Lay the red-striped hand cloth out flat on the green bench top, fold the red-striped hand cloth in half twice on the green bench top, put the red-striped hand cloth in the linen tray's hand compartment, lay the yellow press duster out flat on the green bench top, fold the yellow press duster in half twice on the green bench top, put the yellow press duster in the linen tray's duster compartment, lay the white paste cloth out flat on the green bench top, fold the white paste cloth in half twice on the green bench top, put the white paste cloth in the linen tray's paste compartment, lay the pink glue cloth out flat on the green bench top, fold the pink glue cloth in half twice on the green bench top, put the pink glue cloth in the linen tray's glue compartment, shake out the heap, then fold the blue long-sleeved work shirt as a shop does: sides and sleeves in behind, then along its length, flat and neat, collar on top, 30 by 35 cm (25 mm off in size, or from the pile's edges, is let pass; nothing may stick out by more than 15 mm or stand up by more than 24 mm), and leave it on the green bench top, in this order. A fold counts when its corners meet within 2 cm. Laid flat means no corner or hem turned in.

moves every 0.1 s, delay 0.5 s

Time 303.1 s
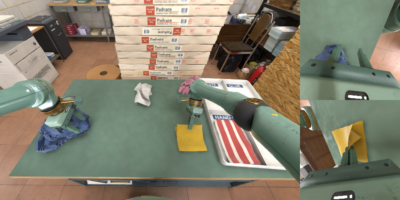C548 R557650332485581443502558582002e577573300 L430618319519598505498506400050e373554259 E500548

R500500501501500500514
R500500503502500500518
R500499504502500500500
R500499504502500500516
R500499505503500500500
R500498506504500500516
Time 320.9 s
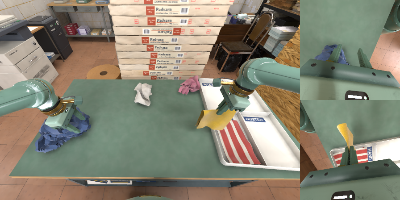C548 R579610329486599502506499600003e631545273 L430618319519598505498506400050e373554259 E500548

hold
hold
hold
hold
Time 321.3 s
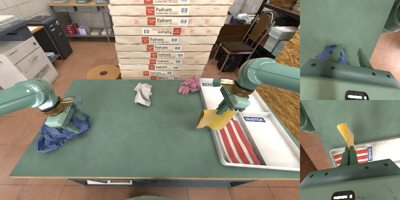C548 R579610329486599502506499600003e631545273 L430618319519598505498506400050e373554259 E500548

hold
hold
hold
hold
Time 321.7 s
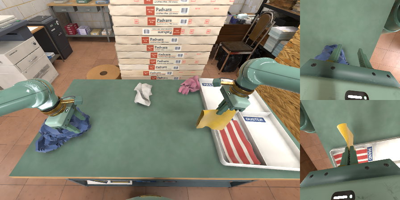C548 R579610329486599502506499600003e631545273 L430618319519598505498506400050e373554259 E500548

hold
hold
hold
hold
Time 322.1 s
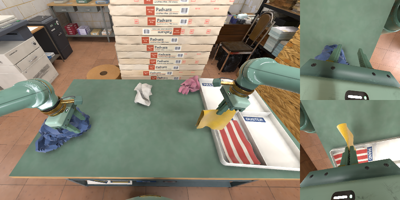C548 R579610329486599502506499600003e631545273 L430618319519598505498506400050e373554259 E500548

hold
B500495500
B500486500
B500477500
B500468500
B500460500
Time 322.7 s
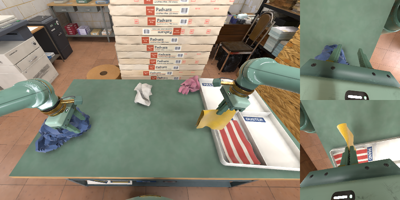C548 R579610329486599502506499600003e631545273 L430618319519598505498506400050e373554259 E500548

B500454500
B500450500
B500447500
B500445500
